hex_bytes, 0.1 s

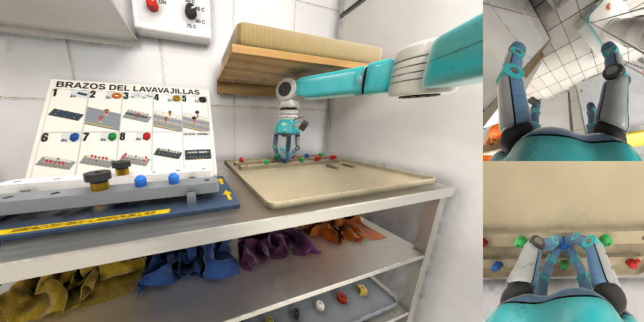R 152 99 552, -1 100 1, -88 -2 48, 11, tips 0 -12 123, 12 0 122, 0 13 123, -13 0 123. L -404 10 -105, 0 100 0, 83 0 56, 126, tips 0 73 123, 73 0 123, 0 -73 123, -73 0 123. Base. Head -34 12. Camera 137, 0 20 98, 100 0 0

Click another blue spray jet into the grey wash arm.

8108077F474E7F7802FFF800800800800800800800800800800800800800800800800800800000800800800800800800800800800800800800800800800800800
